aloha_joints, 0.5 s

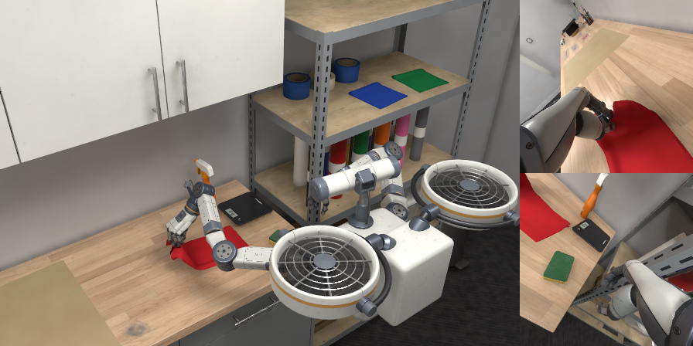R joints 115 41 -76 140 88 -99 96, 317 -71 1060, 0 0 -100, 100 5 0, 32, tips 15 24 125, 23 70 126, 6 70 125, -10 40 66, -22 39 60. L joints 81 50 -58 73 37 -115 88, 510 417 1008, 1 -1 -100, -9 -100 1, 0, tips 15 -36 125, 26 -48 125, 6 -51 126, -10 -43 56, -22 -42 51. Torso joints 531. Camera -921 1076 2326, 68 -48 -55, -58 -81 0
[1.412, 0.864, -1.016, 1.279, 0.638, -2.010, 1.533, 0.00, 0.015, -0.036, 0.125, 0.026, -0.048, 0.125, 0.006, -0.051, 0.126, -0.010, -0.043, 0.056, -0.022, -0.042, 0.051, 2.007, 0.711, -1.331, 2.448, 1.540, -1.730, 1.675, 0.33, 0.015, 0.024, 0.125, 0.023, 0.070, 0.126, 0.006, 0.070, 0.125, -0.010, 0.040, 0.066, -0.022, 0.039, 0.060, 0.531]

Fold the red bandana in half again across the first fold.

[1.528, 0.875, -1.187, 1.310, 0.767, -2.014, 1.622, 0.00, 0.019, -0.068, 0.111, 0.019, -0.034, 0.118, 0.005, -0.037, 0.117, -0.010, -0.042, 0.056, -0.022, -0.042, 0.051, 2.008, 0.711, -1.327, 2.446, 1.543, -1.733, 1.673, 0.33, 0.015, 0.023, 0.124, 0.023, 0.070, 0.126, 0.006, 0.070, 0.125, -0.010, 0.040, 0.065, -0.021, 0.039, 0.059, 0.530]
